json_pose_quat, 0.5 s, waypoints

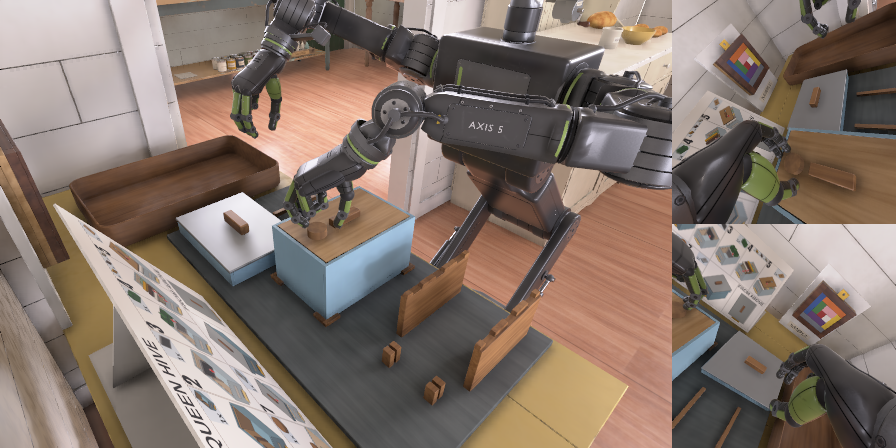R 498 -244 229, 0 0 -100, 100 0 0, 30, tips 15 24 125, 24 69 126, 6 69 125, -10 40 66, -21 39 59. L 556 8 166, 1 -3 -100, -68 73 -3, 37, tips 15 -20 124, 24 -73 125, 6 -72 125, -10 -43 56, -22 -42 51. Base. Camera 909 446 549, -54 -62 -57, -75 66 0
{"right": {"position": [0.498, -0.244, 0.229], "rotation": [0.002, -0.708, -0.706, -0.002], "gripper": 0.030, "thumb": [0.015, 0.024, 0.125], "index": [0.024, 0.069, 0.126], "middle": [0.006, 0.069, 0.125], "ring": [-0.010, 0.040, 0.066], "little": [-0.021, 0.039, 0.059]}, "left": {"position": [0.556, 0.008, 0.166], "rotation": [0.000, 0.365, -0.931, 0.014], "gripper": 0.037, "thumb": [0.015, -0.020, 0.124], "index": [0.024, -0.073, 0.125], "middle": [0.006, -0.072, 0.125], "ring": [-0.010, -0.043, 0.056], "little": [-0.022, -0.042, 0.051]}, "base": [0.000, 0.000, 0.000]}

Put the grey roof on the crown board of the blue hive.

{"right": {"position": [0.505, -0.241, 0.221], "rotation": [-0.003, -0.708, -0.706, -0.002], "gripper": 0.032, "thumb": [0.015, 0.023, 0.125], "index": [0.024, 0.070, 0.126], "middle": [0.006, 0.070, 0.125]}, "left": {"position": [0.509, 0.108, 0.205], "rotation": [-0.001, 0.504, -0.864, 0.008], "gripper": 0.038, "index": [0.024, -0.074, 0.125], "middle": [0.006, -0.073, 0.126], "ring": [-0.010, -0.040, 0.064], "little": [-0.021, -0.038, 0.058]}}
